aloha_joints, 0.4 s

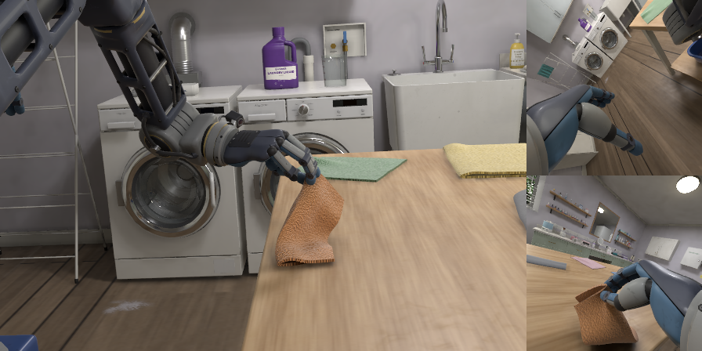R joints 15 51 2 92 104 -84 -7, 663 -458 99, 5 -71 -70, -65 -55 52, 4, tips 15 31 103, 20 47 105, 5 47 104, -9 36 47. L joints 2 9 31 117 134 -29 -117, 641 -41 215, 0 0 -100, -100 0 0, 81, tips 13 10 103, 18 -89 104, 3 -89 105, -11 -90 102. Torso joints 523. Camera -290 -481 318, 97 9 -22, 7 -100 -6
[0.032, 0.159, 0.536, 2.034, 2.339, -0.511, -2.045, 1.00, 0.013, 0.010, 0.103, 0.018, -0.089, 0.104, 0.003, -0.089, 0.105, -0.011, -0.090, 0.102, 0.264, 0.887, 0.036, 1.601, 1.808, -1.474, -0.114, 0.04, 0.015, 0.031, 0.103, 0.020, 0.047, 0.105, 0.005, 0.047, 0.104, -0.009, 0.036, 0.047, 0.523]

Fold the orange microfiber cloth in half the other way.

[0.032, 0.159, 0.536, 2.034, 2.339, -0.511, -2.045, 1.00, 0.013, 0.010, 0.103, 0.018, -0.089, 0.104, 0.003, -0.089, 0.105, -0.011, -0.090, 0.102, 0.246, 0.957, 0.028, 1.556, 1.711, -1.452, -0.317, 0.00, 0.013, 0.040, 0.100, 0.019, 0.043, 0.103, 0.005, 0.044, 0.103, -0.009, 0.036, 0.047, 0.523]
